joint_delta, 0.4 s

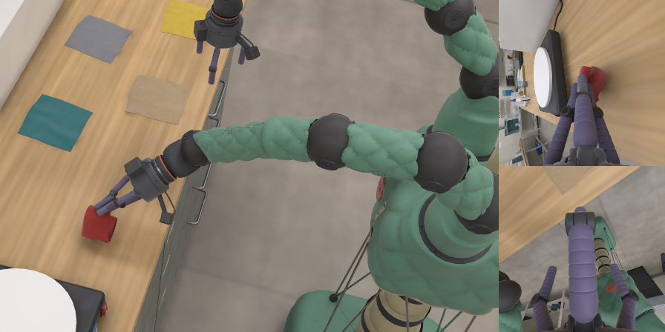R joints -9 45 -4 80 -22 64 20, 628 -124 213, 0 0 -100, 0 -100 0, 102. L joints -1 44 47 47 -113 48 84, 776 249 76, 68 52 -52, 21 -81 -55, 7. Torso joints 321. Camera 461 1204 1494, 2 -64 -77, -97 -21 15

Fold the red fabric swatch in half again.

R500500500500500500500501 L505564528449368635522501
